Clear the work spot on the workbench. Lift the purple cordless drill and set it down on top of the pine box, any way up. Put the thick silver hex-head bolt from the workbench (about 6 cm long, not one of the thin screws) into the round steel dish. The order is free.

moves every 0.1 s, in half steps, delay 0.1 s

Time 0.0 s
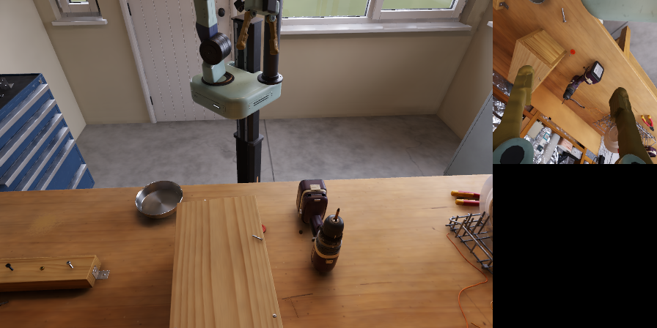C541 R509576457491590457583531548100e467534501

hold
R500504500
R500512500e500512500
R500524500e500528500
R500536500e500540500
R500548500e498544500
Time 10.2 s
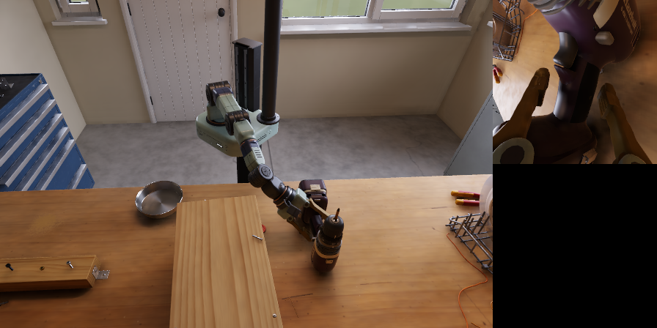C541 R554675379574557465435575486066e493627446

hold
R498500500500500500460
R500500500500500500460
R500500500500500500460
hold
R498500500500500500460
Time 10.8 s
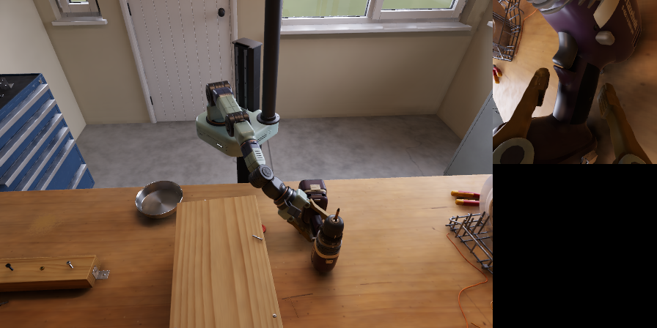C541 R554675379574557465435575486054e494628446

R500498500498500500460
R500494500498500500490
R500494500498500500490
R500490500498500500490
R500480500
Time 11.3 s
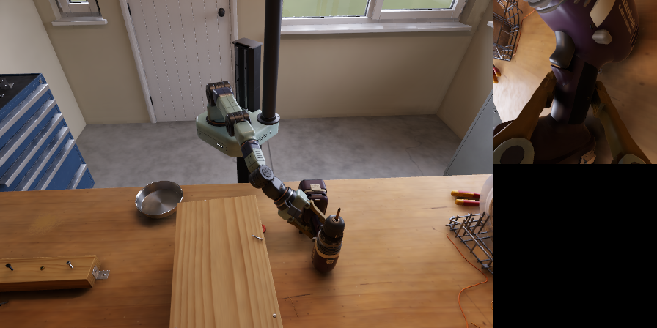C541 R554675379574558465435575486040e494628446

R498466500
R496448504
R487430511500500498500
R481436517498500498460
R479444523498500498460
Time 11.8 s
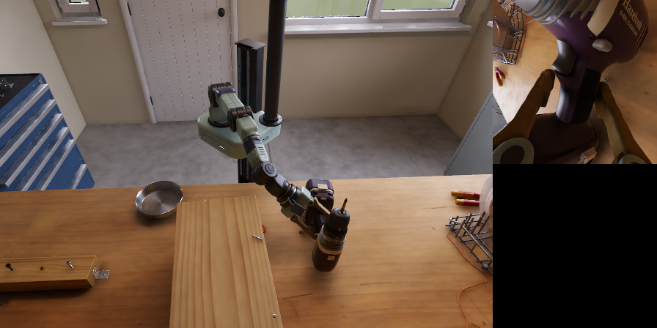C541 R555669376573558465435574486058e493620447

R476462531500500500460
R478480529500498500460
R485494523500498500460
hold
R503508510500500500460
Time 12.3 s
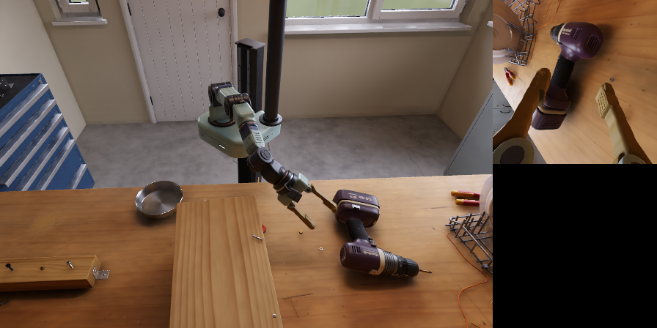C541 R552659379574557465435575485053e492613448

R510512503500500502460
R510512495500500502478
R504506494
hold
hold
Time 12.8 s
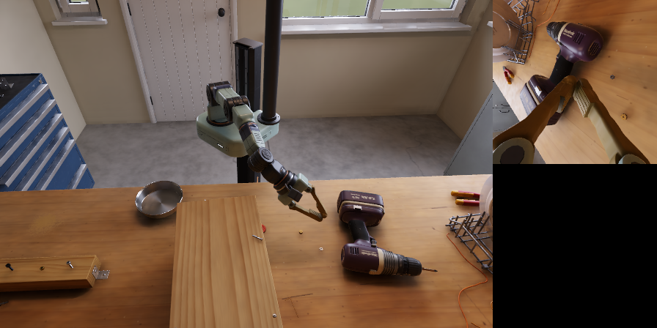C541 R553660379574558465435574485000e492615448

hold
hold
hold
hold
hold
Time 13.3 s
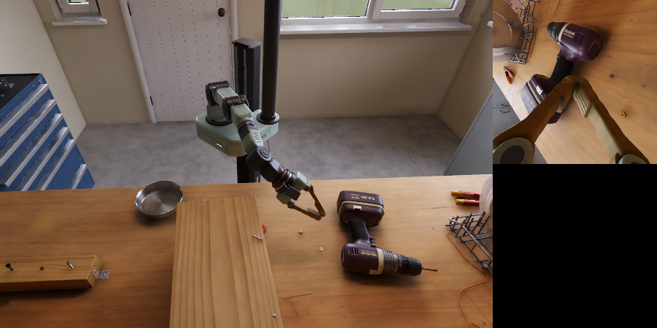C541 R552660380574557464435575485000e492615448

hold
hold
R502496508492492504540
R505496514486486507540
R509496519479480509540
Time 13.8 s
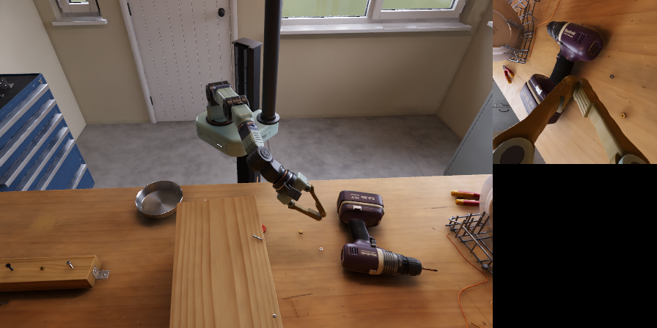C541 R553660380574557465434573480000e493614448

R511494523477476511540
R513494525475474513540
R512494527473474512540
R512494527473476510540
R512494527475476511540
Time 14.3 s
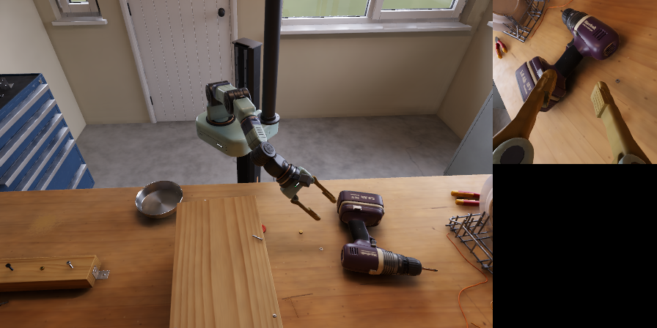C541 R556658386575558468435558451071e494608451

R514496529475476513517
R516496529473476512500
R516496529473476512500
R518496531473476512500
R518496531473476512500
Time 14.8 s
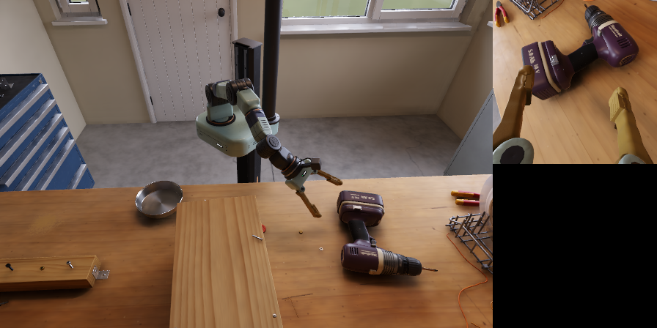C541 R560657393575559470442538428100e496604453

R522498533473476512500
R524502531473476512500
R530508530473478512500
R539524524475480511500
R545540517479482509500
